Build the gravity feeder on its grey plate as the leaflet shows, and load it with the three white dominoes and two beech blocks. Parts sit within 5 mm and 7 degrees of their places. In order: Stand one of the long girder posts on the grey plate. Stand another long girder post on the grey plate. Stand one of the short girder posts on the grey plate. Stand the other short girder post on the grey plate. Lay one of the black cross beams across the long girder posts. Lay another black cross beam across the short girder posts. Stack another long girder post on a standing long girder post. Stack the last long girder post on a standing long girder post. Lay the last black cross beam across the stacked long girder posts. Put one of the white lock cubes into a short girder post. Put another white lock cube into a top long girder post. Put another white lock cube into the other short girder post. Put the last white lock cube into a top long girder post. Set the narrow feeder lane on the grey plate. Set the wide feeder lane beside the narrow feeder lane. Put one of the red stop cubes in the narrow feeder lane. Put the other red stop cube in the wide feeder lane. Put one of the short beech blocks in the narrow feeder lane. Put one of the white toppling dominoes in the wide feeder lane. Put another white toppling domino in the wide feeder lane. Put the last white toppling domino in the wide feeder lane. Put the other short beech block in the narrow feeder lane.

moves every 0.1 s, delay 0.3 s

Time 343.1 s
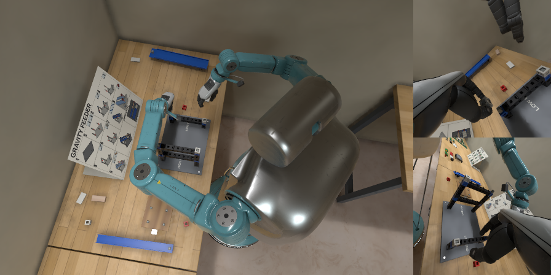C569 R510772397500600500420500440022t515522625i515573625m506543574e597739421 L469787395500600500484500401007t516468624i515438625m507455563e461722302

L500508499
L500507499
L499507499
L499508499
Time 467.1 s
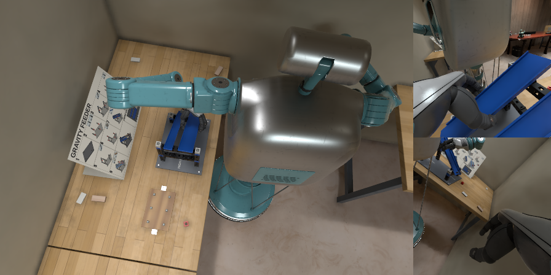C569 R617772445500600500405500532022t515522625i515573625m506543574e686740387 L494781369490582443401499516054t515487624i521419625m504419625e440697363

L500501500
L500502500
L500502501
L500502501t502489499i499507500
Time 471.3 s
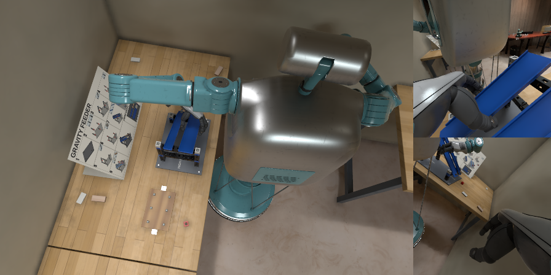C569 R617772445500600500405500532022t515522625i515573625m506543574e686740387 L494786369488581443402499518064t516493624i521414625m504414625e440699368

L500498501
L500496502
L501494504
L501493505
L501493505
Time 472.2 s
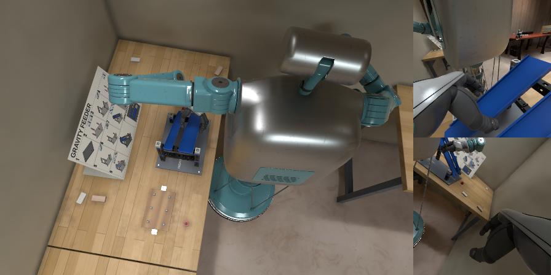C569 R617772445500600500405500532022t515522625i515573625m506543574e686740387 L495782371488581443402499518068t515495624i521412625m504413625e440698367

L501491506i500498500m500498500
hold
L500499501
hold
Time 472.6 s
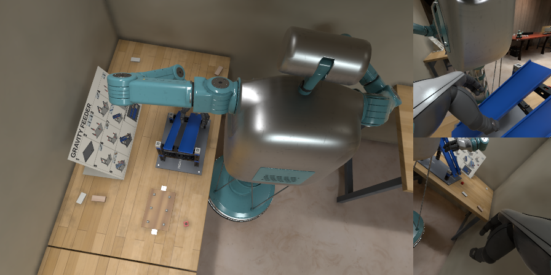C569 R617772445500600500405500532022t515522625i515573625m506543574e686740387 L495777375488581443402499518073t515497624i521409625m504409625e440698367

hold
L498500507503500499500t500502500i500499500m500499500
L496501514506500498500t500503500i500497500m500497500
L493502522509501498500
L491503527512502498500t500502500i500498500
L490502530514502497500t500503500i500498500m500498500
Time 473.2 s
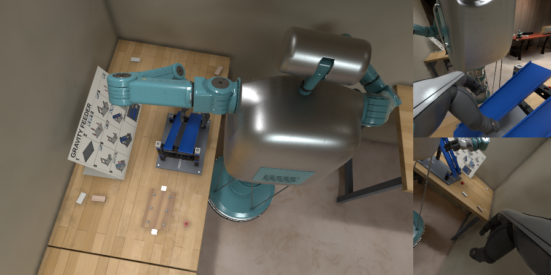C569 R617772445500600500405500532022t515522625i515573625m506543574e686740387 L495777376489582444402499518075t515498624i521408625m504408625e440698367

L491501531514502497500i500497500m500497500
L491501531514502497500t500503500i500497500m500497500
L491502531514502497500i500498500m500497500
L491503530513502497500t500503500i500497500m500497500
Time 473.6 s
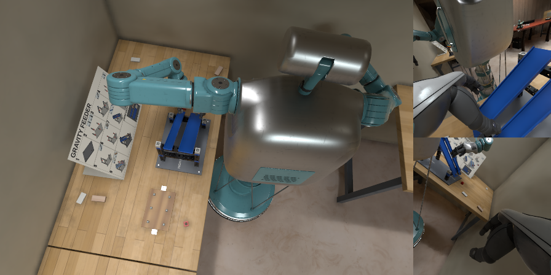C569 R617772445500600500405500533022t515522625i515573625m506543574e686740387 L492778387491590458402500520082t515502624i521405625m504405625e440697367

L491505528512502498500
L492510526512502498500t500504500i500496500m501496500
L492516523511502498500i500498500
L492519521509501498500t500504499i500497499m500495500
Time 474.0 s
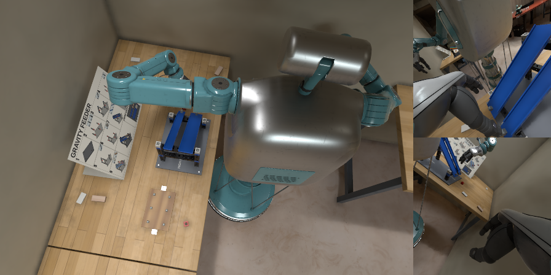C569 R617772445500600500405500533022t515522625i515573625m506543574e686740387 L489779401495597477403501523089t515505624i521401625m504401625e440697368

L493519520509501499500t500502499m500497500
L494516517508501499500t500503499i500497499m500497500
L495511513506501499500
L497506507
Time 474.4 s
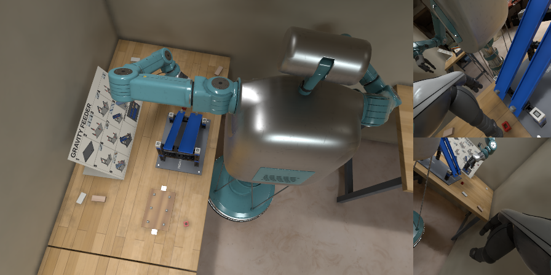C569 R617772445500600500405500533022t515522625i515573625m506543574e686740387 L486785412499600492403501526096t515509624i521397625m504397625e441699372

hold
hold
hold
hold
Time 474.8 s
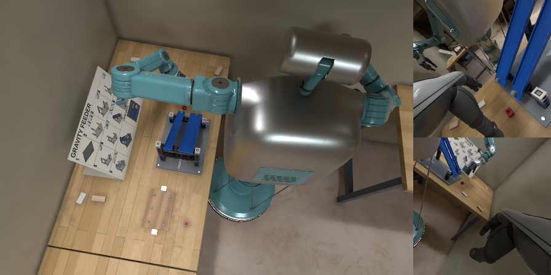C569 R617772445500600500405500532022t515522625i515573625m506543574e686740387 L484790418500600500404500527096t515512623i521394624m504394625e441700376

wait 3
Li498500500m500510500
Li496500500m500534493
Li495500500m501554471
Li496500500m502547457
Lm503525463
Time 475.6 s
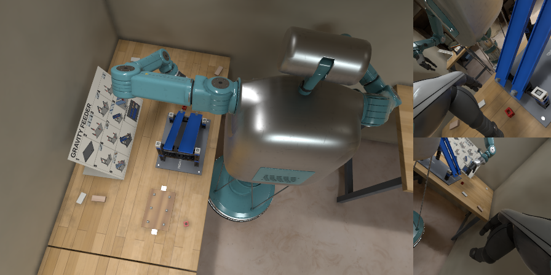C569 R617772445500600500405500533022t515522625i515573625m506543574e686740387 L484790418500600500404500527096t515512623i521394624m504397625e441700375

hold
Lm500502493
Lm500500494
Lm500500496
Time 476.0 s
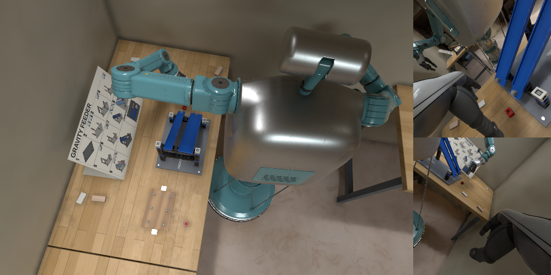C569 R617772445500600500405500532022t515522625i515573625m506543574e686740387 L484790418500600500404500527073t515512623i516395624m506455584e441700375

hold
hold
hold
hold
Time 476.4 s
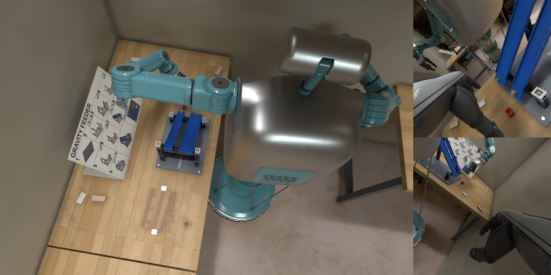C569 R617772445500600500405500533022t515522625i515573625m506543574e686740387 L484790418500600500404500527072t515512623i516394624m506456575e441700375

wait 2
L500502500t500498501i500502501
L500506499t500493502i499507502
L500510498t500492502i499509502m500500499
L499512498t500498500i500501500
L499513498t500497500i500500499
L499513498t500495500i500501499
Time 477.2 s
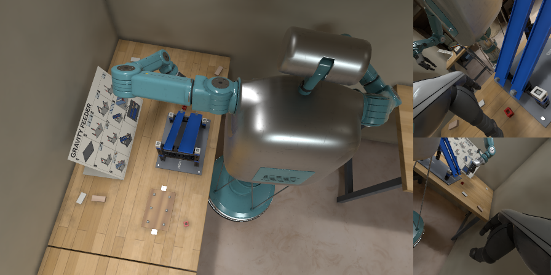C569 R617772445500600500405500533022t515522625i515573625m506543574e686740387 L484792418500600500404500527065t515508624i515400626m506456575e442701376

L500513498t500491500i500505499m500500501
L500513498t500491499
L499513499t500491500i500502498
L498512499t500491500i500505499
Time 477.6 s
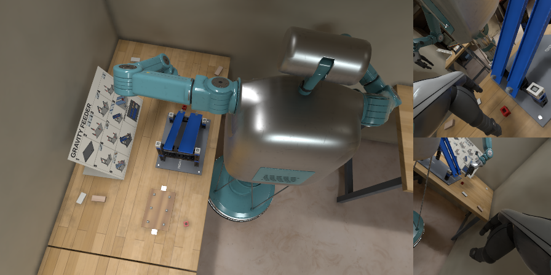C569 R617772445500600500405500533022t515522625i515573625m506543574e686740387 L484797417500600500404500527055t515502625i515408627m506456574e442702378

L499512499t500491500i500509500
L501512498t500496500i500511500
L501513499t500493500i500510500
L500513499t500499500i500501500m500500499
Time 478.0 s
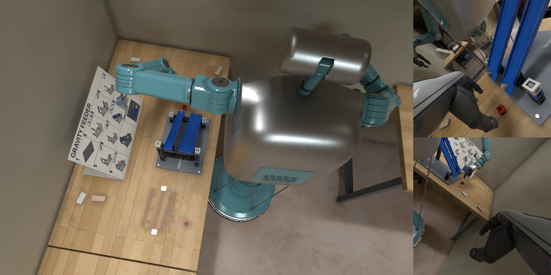C569 R617772445500600500405500533022t515522625i515573625m506543574e686740387 L483803416500600500404500527041t515491625i515413626m506456575e443704380

L500510500t500493499i500505499m500500497e502502508
L499506500t500499500i500505500m500500499
L499503501t500496500i500505500m500500501
Lt500499500i500501500
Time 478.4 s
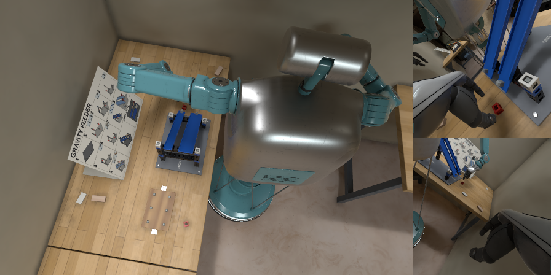C569 R617772445500600500405500533022t515522625i515573625m506543574e686740387 L484808416500600500404500527031t515485625i515422626m506456574e444707383

Lt500494499i500505499m501500500
Lt500498500i500501500m500500501
Lt500498500i500502500m499500500
L501501500i500498500m499500500
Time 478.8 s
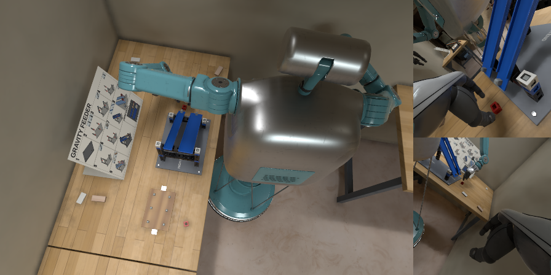C569 R617772445500600500405500533022t515522625i515573625m506543574e686740387 L483809416500600500404500527024t515481624i515427625m506456574e444707385

L501504500
L501508500i500499500
L500511500
L500512499t500497500i500502500
L501512499t500499500i500501500
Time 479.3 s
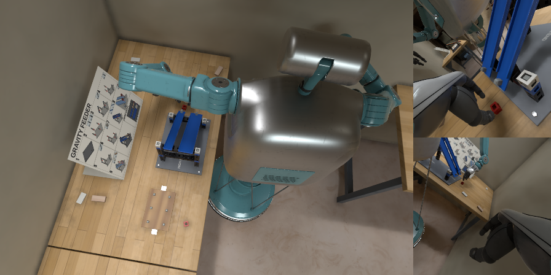C569 R617772445500600500405500533022t515522625i515573625m506543574e686740387 L484810416500600500404500527021t515479624i515428625m506456574e445707385

L501512499
L501512499500499500500t500501500
L500511499t500498500i500501500
L500510499t500494499i500505499m500500498
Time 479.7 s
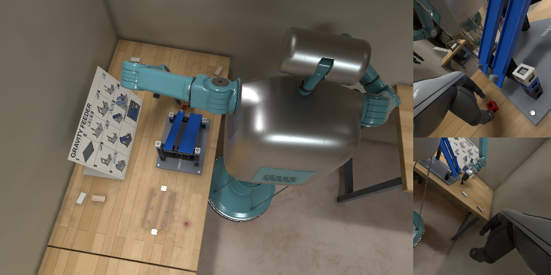C569 R617772445500600500405500533022t515522625i515573625m506543574e686740387 L484815416500600500404500527019t515477624i516429625m506457574e446710387

L500507500t500499500i500501500m501500500
L499505500t500496499i500504499m500500499
Lt500502501i500499501m500500502
L500501500
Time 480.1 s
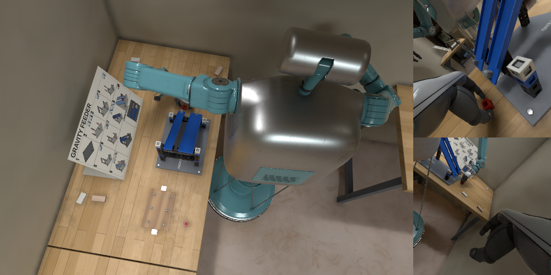C569 R617772445500600500405500532022t515522625i515573625m506543574e686740387 L484819415500600500403500526017t515475624i516430625m506457573e447713389

hold
Lt500495500i499505500
Lt500493500i499506500
Li500506500
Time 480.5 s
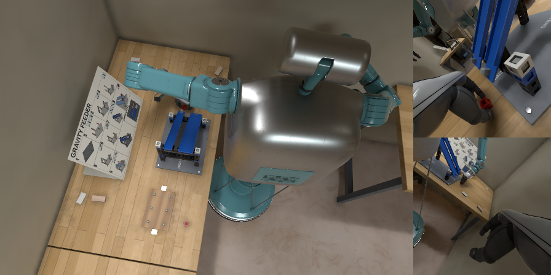C569 R617772445500600500405500532022t515522625i515573625m506543574e686740387 L484821415500600500403500526017t515476625i516430626m506457574e448713390

Lt500495500i501507500
Lt500495500i501507500
Lt500498499i500504499
Lt501494497i501507497m500500498
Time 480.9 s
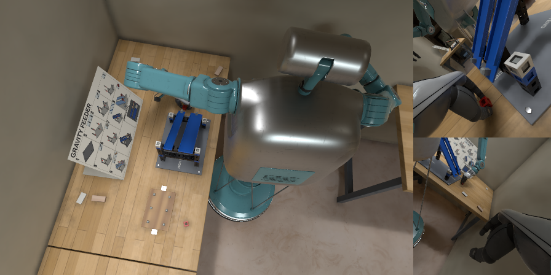C569 R617772445500600500405500532022t515522625i515573625m506543574e686740387 L484821415500600500403500526008t515470625i515436626m506457574e448713390

Lt501491497i501509497m500500497
Li501507497m500500497
Li501508498m500500497
Lm500500497
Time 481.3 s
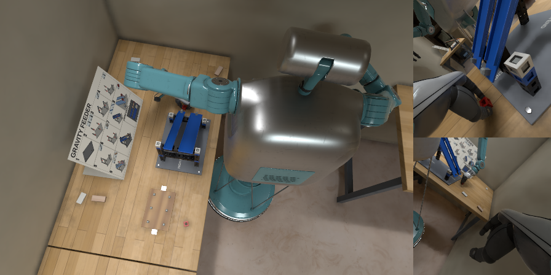C569 R617772445500600500405500533022t515522625i515573625m506543574e686740387 L484821415500600500403500526007t515469624i516439626m506457574e448713390

Lm500500497
hold
Lm500500497
L500498500
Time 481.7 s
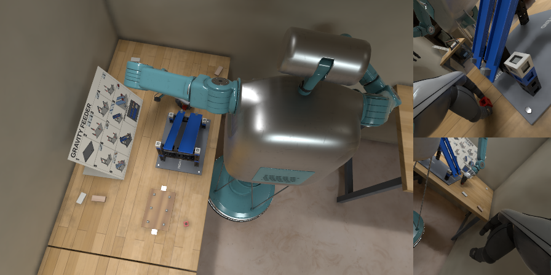C569 R617772445500600500405500533022t515522625i515573625m506543574e686740387 L484821415500600500403500526007t515469624i515438626m506456570e448713390

L501496500m500500497
L501495500
L500494501m500500497
L500493501
L500493501
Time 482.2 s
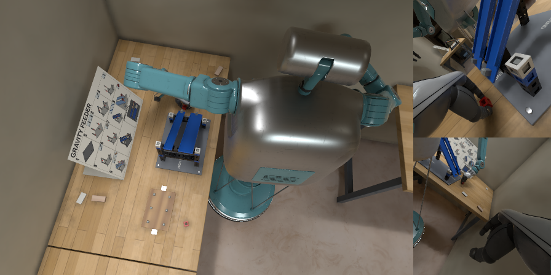C569 R617772445500600500405500533022t515522625i515573625m506543574e686740387 L484820415500600500403500526007t515469624i515438626m506456566e447713389

L500494500m500499499
L500496500
L500498500
hold
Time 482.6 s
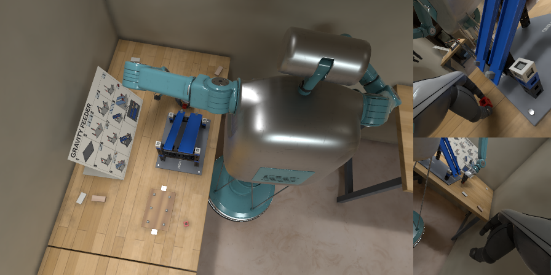C569 R617772445500600500405500532022t515522625i515573625m506543574e686740387 L484817416500600500403500526007t515469624i515438626m506456564e447711388

hold
L499495501498500501500
L499491501495499501500
L499485501492499501500
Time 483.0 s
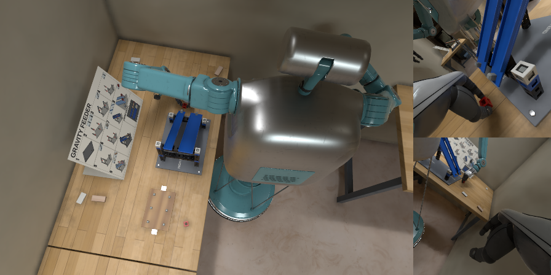C569 R617772445500600500405500533022t515522625i515573625m506543574e686740387 L484816416500600500403500526007t515469624i515438626m506455563e446711388

L499482502490498501500
L500479502488498502500
L500478502488498502500
L500480500487498502500
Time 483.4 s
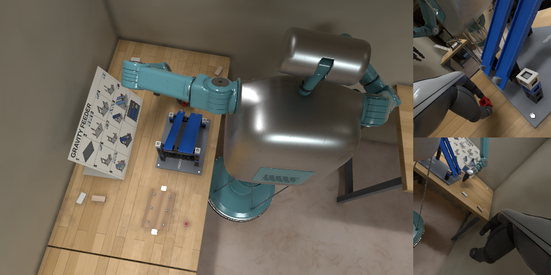C569 R617772445500600500405500533022t515522625i515573625m506543574e686740387 L484811416499600492403501525007t515469624i515438626m506455563e446709388

L499484497486498502500e503496510
L500488495486498502500
L499489494485497502500
L499489493485497502500
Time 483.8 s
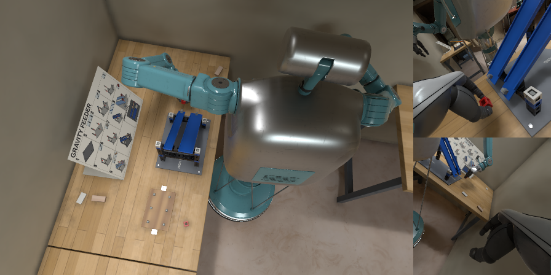C569 R617772445500600500405500532022t515522625i515573625m506543574e686740387 L483803415496596474402501522007t515469624i515438626m506455563e446708389

L499490493485497502500
L499493493487498502500
L500497493490499502500
L500501494495499501500
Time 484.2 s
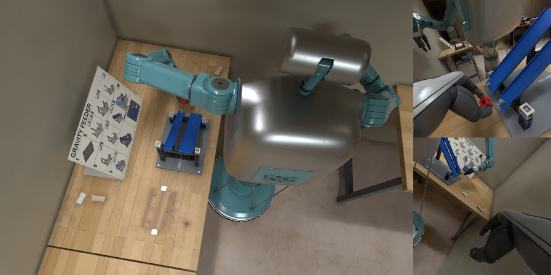C569 R617772445500600500405500532022t515522625i515573625m506543574e686740387 L483798412494589455402502517007t515469624i515438626m506455563e448707393

L500505494
L499508495
L499508495
L500506496
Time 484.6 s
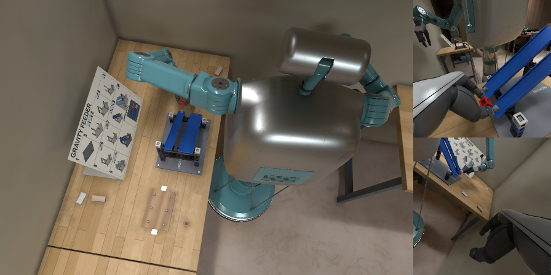C569 R617772445500600500405500532022t515522625i515573625m506543574e686740387 L483797409493583444401501515007t515469624i515438626m506455563e449708396

L500504497
hold
L499501499
hold
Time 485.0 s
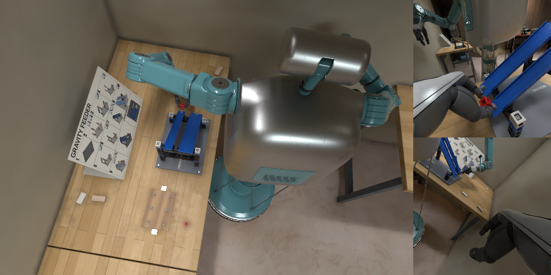C569 R617772445500600500405500533022t515522625i515573625m506543574e686740387 L482799407493583444401501515007t515469624i515438626m506455563e449710396

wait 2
L500501500
L500502499
L499502498
L499501498
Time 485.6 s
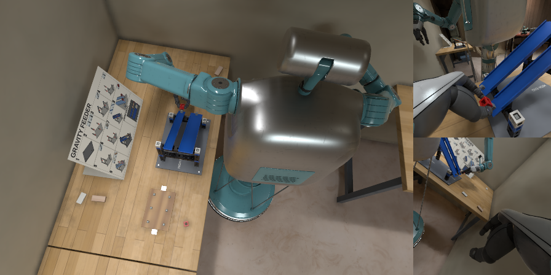C569 R617772445500600500405500533022t515522625i515573625m506543574e686740387 L482800407493583444401501515007t515469624i515438626m506455563e449710395

L499502498501500500500
L500502497
L500503498
L500503498
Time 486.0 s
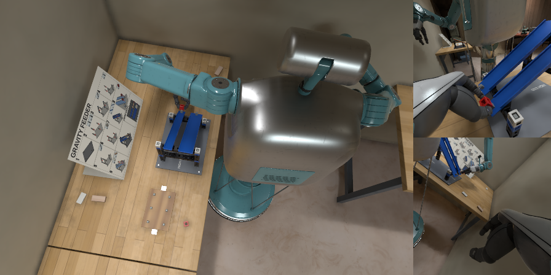C569 R617772445500600500405500532022t515522625i515573625m506543574e686740387 L482801406493583444401501515007t515469624i515438626m506455563e449710395

L500503499
L500503499
L500503499
hold
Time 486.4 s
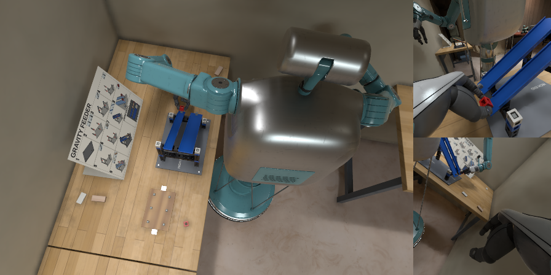C569 R617772445500600500405500533022t515522625i515573625m506543574e686740387 L482802405493583445401501515007t515469624i515438626m506455563e449710395

hold
hold
hold
L500501499
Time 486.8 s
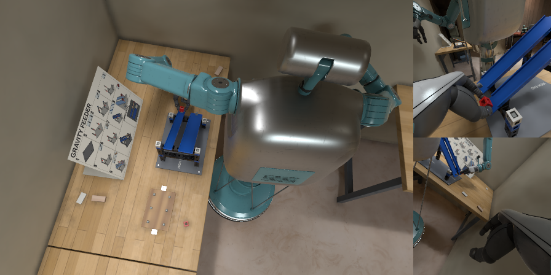C569 R617772445500600500405500532022t515522625i515573625m506543574e686740387 L482803405493583445401501515007t516469624i515438626m506455563e449711395

L500502498
L500503498
L500503498
L501502498
hold
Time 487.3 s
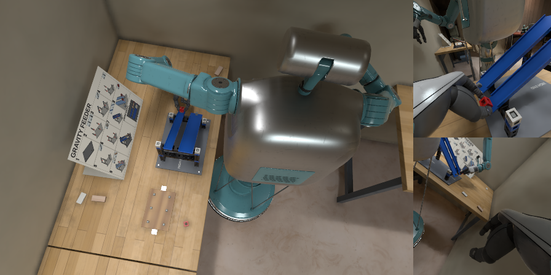C569 R617772445500600500405500533022t515522625i515573625m506543574e686740387 L482803404493583445401501515007t515469624i515438626m506455563e449711395

L500502499
L500502499
L500502498
hold
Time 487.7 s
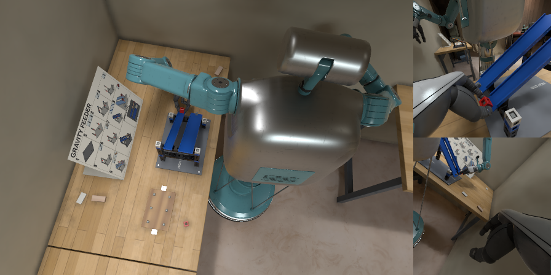C569 R617772445500600500405500533022t515522625i515573625m506543574e686740387 L482804403493583445401501515007t515469624i515438626m506455563e449711395

hold
L500502499
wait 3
Lt500496499i501504499
Lt500501500i500501500
